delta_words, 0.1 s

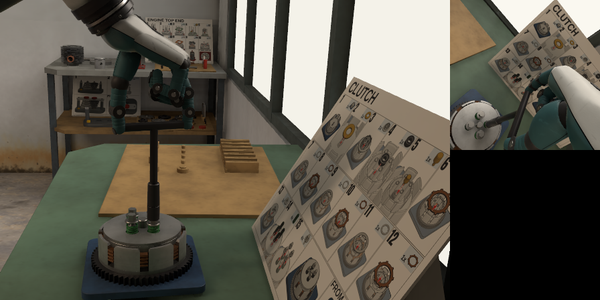R -84 155 660, 1 100 0, 91 -1 40, 51, tips 15 1 125, 15 91 126, 6 44 65, -10 41 58, -21 40 53. Base. Camera 1175, 1 28 96, 100 -4 0

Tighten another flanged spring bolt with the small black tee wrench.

R up 12 away 1 tipaway 0 close 15t500516501i501485500m500500499r500500500l500501499 B500500500
